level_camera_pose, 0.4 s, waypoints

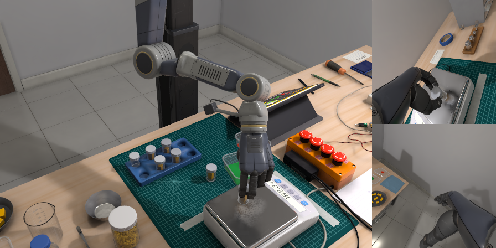R -607 283 867, 0 100 0, -83 0 -55, 96, tips 15 -12 123, 21 106 124, 4 106 125, -13 107 122, -28 104 102. L 134 634 577, 0 100 -3, 3 3 100, 25, tips 15 -27 124, 24 -67 125, 6 -66 125, -10 -41 63, -21 -39 58. Camera 1516, -1 61 79, 100 1 0
R348571467500600500417500445096t500500500i500500500m500500500r500500500l500500500 L533658394500600497503503600025t500500500i500500500m500500500r500500500l500500500

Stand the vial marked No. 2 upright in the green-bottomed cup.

L534654397500600497503503600010t501488497i499507499m500506498r500500495l501500496
